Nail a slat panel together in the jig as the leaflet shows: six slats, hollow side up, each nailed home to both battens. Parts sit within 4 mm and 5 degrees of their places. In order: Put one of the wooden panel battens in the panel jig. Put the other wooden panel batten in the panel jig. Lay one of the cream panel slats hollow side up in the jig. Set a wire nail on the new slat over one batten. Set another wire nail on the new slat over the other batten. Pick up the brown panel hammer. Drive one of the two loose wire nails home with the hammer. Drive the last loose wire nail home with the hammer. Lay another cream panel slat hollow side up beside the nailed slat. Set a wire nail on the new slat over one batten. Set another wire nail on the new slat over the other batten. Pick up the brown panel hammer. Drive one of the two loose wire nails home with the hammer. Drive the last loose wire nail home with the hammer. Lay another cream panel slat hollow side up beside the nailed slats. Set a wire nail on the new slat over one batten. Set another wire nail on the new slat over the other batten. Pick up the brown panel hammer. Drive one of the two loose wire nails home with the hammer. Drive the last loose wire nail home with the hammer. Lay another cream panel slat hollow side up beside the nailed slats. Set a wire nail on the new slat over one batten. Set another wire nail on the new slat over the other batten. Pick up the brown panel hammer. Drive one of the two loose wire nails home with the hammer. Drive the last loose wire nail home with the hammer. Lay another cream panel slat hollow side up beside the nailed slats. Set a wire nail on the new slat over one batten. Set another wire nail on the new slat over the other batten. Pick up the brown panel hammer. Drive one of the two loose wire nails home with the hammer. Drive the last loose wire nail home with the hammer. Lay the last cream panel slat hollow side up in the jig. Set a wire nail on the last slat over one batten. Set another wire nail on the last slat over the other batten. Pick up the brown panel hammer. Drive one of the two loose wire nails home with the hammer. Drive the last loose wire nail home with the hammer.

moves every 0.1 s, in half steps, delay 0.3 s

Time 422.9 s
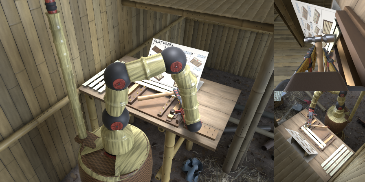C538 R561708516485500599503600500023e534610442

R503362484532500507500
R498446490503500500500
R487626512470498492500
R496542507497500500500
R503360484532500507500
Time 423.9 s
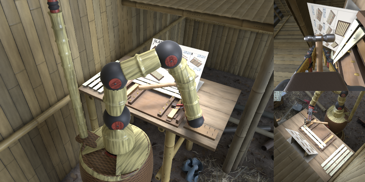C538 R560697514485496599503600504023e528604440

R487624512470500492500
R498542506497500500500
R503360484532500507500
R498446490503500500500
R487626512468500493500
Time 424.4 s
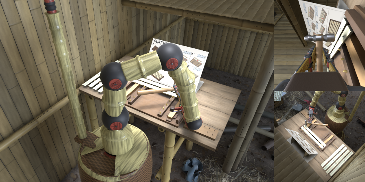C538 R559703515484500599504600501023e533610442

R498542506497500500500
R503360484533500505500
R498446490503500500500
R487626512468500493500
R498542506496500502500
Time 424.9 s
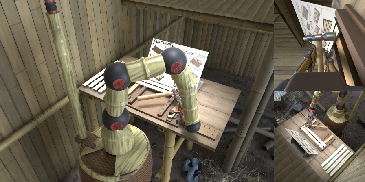C538 R559709516485499599503600501023e534611442

R503338481537500506500
R498310472536498505500
R486410482
Re489514501
hold
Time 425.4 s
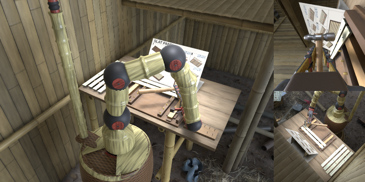C538 R561696515486492599500600509023e529605440

R500494500501500499500
hold
hold
hold
R497496500
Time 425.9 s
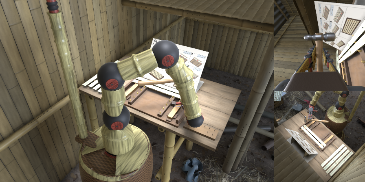C538 R560686513484484597500599516023e525603439

hold
hold
R497496503501502499500
R496518510494502498500
R497630524467502495500
R499710528450502493500
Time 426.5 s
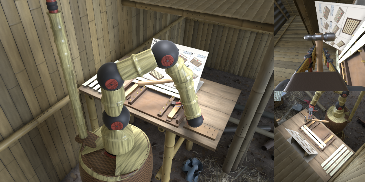C538 R559685513484484597500599517023e525603439

R498552506490502499500e510522506
R499358480530502505500e445458484
R494448489503500500500e474476493
R488630514468498493500
R499548510496500502500
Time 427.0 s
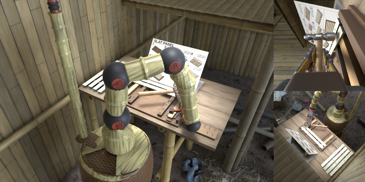C538 R560703516486496599502600504023e532611442

R505364486533500505500
R495450488507500501500
R488630511468498493500
R496546507496500502500
R502362486533500505500
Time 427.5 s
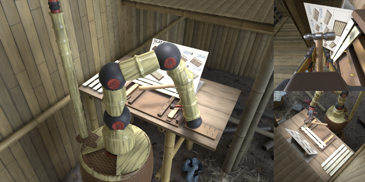C538 R560694515486492599502600508023e526606441

R495448490503500500500
R487628512468498493500
R498544506497500500500
R503362484533500505500
R497448492503500500500
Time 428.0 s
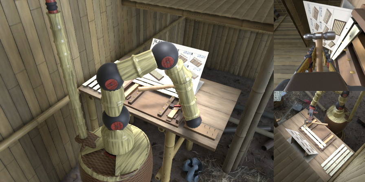C538 R558703515485500599504600500022e525605440

R487628512468500493500
R496544507497500500500
R503362484533500505500
R498448490503500500500
R488626511467500492500
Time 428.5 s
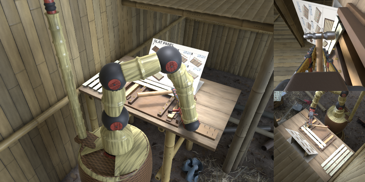C538 R558709516485503599504600497022e530610442

R496544507496500499500
R503362484533500505500
R496448489504500501500
R487626512468498493500
R496544507496498499500
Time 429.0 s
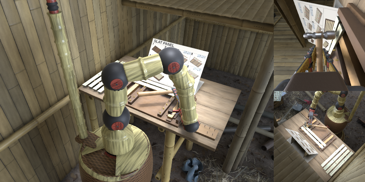C538 R559704516486496599502600504022e531611442

R505362486531500504500
R496448489503502500500
R485626511468500493500
R496542507497500500500
R505360486533500505500
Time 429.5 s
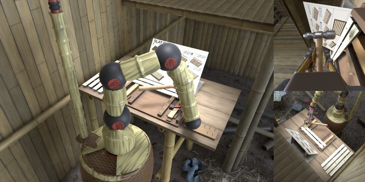C538 R559694515486492599502600508022e527606441

R498446490503500500500
R486626509467498492500
R496542504496500499500
R505338483537500506500
R497312473534498504500
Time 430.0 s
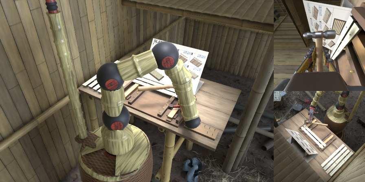C538 R557703515485500599503600501022e526605440

R488412484
R497484497
R506498502504500501500
R500496500
hold
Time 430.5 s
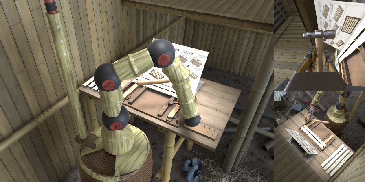C538 R557686513485485598501599515022e522602439

hold
hold
hold
hold
hold
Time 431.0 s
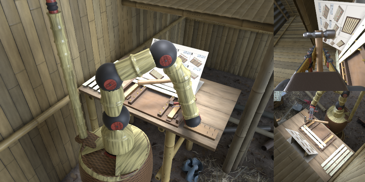C538 R557686513485484598500599516022e523603440

R507496498496496496500
R521498497488494492500
R538502496481490488500
R549504496475486486500
R556504494472484486500
R556504494471484485500
R556504494471484485500
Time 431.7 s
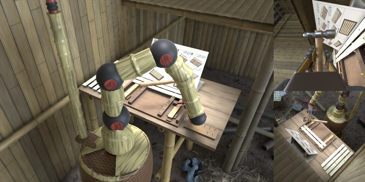C538 R562687513480493598504600508022e524601439

R556504494471484485500
R556504494471486485500
R556504494472486483500
R556504494472484483500
R558504492471484485500
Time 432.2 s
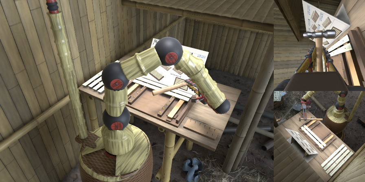C538 R578690511466522591517597483022e529599439

R559504493471484485500
R556504494471484485500
R555504495472484483500
R555506495472484483500
R555508498472484483500
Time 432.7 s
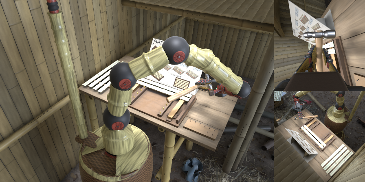C538 R594692510457550575533586462022e536601443

R552512501472486483500
R551514505473486482500
R553518507475486480500
R555522511476488476500
R555526514477488472500
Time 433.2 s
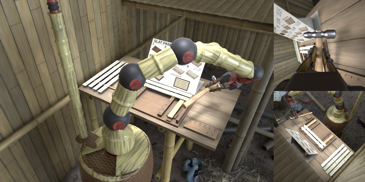C538 R608695509456571554549570448022e545605450

R554528518478488470500
R552530522478490470500
R552532522478490470500
R551534524480488472500
R551536524480488472500
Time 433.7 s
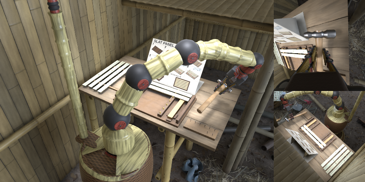C538 R625703512469591528569542441022e550611459

R550536525480488472500
R542544521481490473500
R532554518484492478500
R517562507492496488500
R506558502
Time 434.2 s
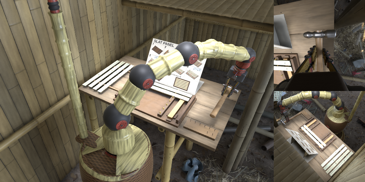C538 R640713518490599507582512443022e553619470

R497544497
R494524498
R496508499
hold
R497496500503500497500
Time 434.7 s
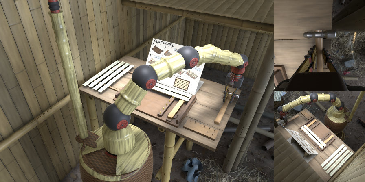C538 R645729521500600500584500446022e555627475

hold
hold
R497496500500500500520
hold
hold
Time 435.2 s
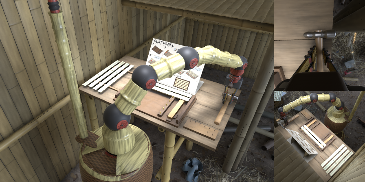C538 R645731521500600500584500446022e555627475

hold
hold
hold
hold
hold
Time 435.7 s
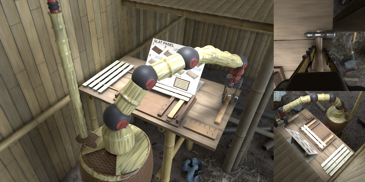C538 R645730521500600500584500446036e555627475

R496482499
R497466500
R503446508
R511438518500502500500
R514446523500504500500
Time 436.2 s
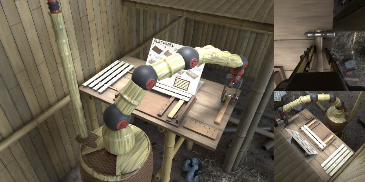C538 R645729521500600500584500446042e555627475

R510468519500504500500
R504486511
R500492503
hold
hold
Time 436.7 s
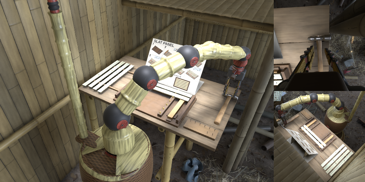C538 R648718526500600500583500444042e556626477

R496496499
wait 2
R501512501
R506528502
R504542501
R500542500
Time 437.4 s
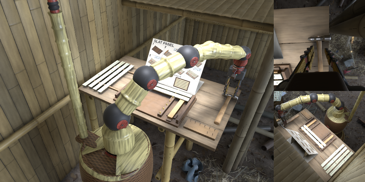C538 R648718526500600500583500444042e556626477

R497536500
R497528500
R496516499
hold
hold
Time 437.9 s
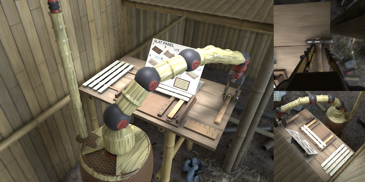C538 R649728526500600500583500444042e558632478

R499494499500500500460
R499496499500500500460
R499498499500500500460
hold
R496494499500500500461
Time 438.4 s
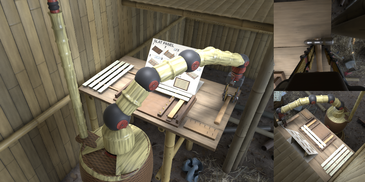C538 R649730526500600500583500444042e559632478

R497494500
hold
hold
hold
hold
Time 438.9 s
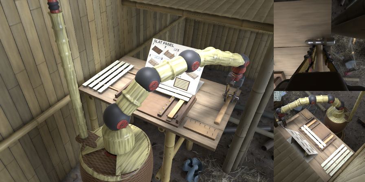C538 R649731526500600500583500444024e559633478

R496474499
R494450498
R487420494503502503500
R472408486506504508500
R457418476515506516500
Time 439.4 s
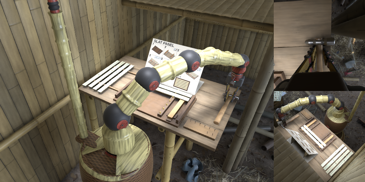C538 R649730526500600500583500444024e559632478

R443438468521508524500
R437452463523510528500
R434452463523510531500
R430452465523510531500
R430454465525510530500
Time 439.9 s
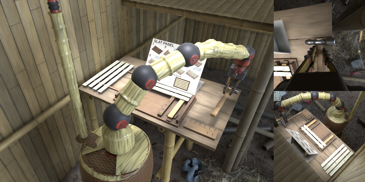C538 R641712522490599510580514441024e554620471

R430454470523510528500
R427458473522510530500
R422462482525510530500
R413462490526508528500
R401464501526506528500
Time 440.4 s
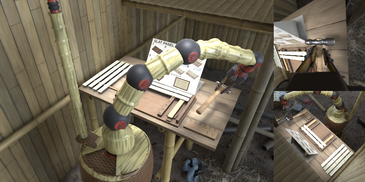C538 R624701513468589532566546441024e550610458

R392468514526504525500
R388474524527504524500
R388478530525504522500
R390480528524504524500
R391480529524504524500
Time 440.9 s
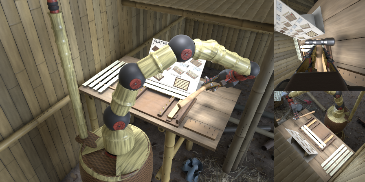C538 R603694511453571552550570449024e541601451

R390480531527506524500
R389478532527504524500
R388478530525504522500
R390480531525504522500
R390480534527504524500
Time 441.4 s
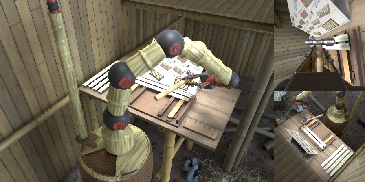C538 R575690519444548568532588465024e529596449

R393482536525504522500
R395484541522502520500
R397484545522500517500
R398484552519500514500
R401486554518500513500
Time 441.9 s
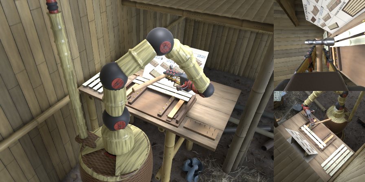C538 R544685530441516579511599488024e520594450

R403486556518500510500
R404488557518500510500
R404488557516498512500
R410488554515498510500
R430490540512500508500
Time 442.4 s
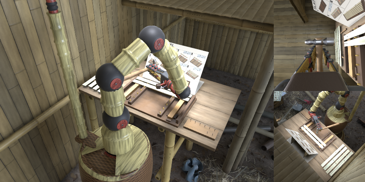C538 R518682544441495581499600505024e513595458

R452492524509500505500
R477494511
Re489518498
hold
R501494496501500501500
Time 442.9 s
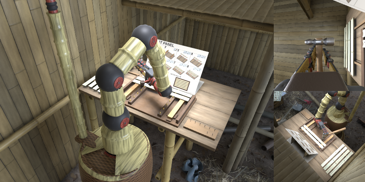C538 R497680556442482579492598516024e507598468

R500494497
hold
hold
hold
hold
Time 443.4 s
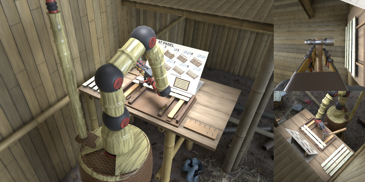C538 R497680557441481579491598517024e506599468

hold
R503496497
R504496496
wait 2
R500494497
hold
R501492493501500501500
R501506490500500500500
R493614507479500484500
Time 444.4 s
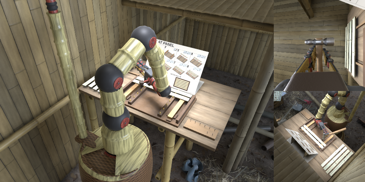C538 R497680557441481579491598517024e506599468

R484712524459500471500
R495574509485500492500
R510364480524502518500e467460455
R502428483509500505500
R483624507475498480500
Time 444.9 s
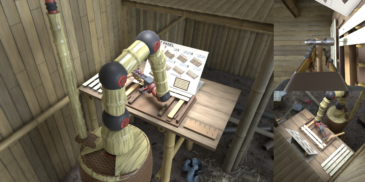C538 R495706559440499580502600502024e511607475

R496568510491500498500
R515370489527500521500
R505426486509500505500
R483622504475500480500
R495566506493500496500
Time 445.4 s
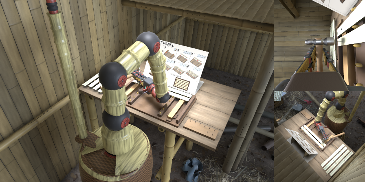C538 R495704559440497580500600504024e511608474

R515356486530500524500
R514306469533498523500
R501402474518498510500
hold
hold
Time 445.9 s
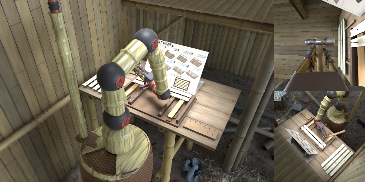C538 R497685557442484580493599514024e508603470

hold
hold
hold
hold
hold
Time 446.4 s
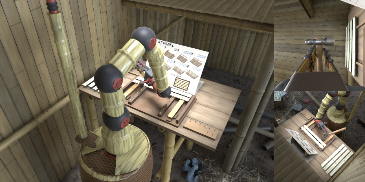C538 R497680556441480578490598518023e506600467

hold
hold
R500500497500500500500
R499528501494500498500
R491638519473500482500
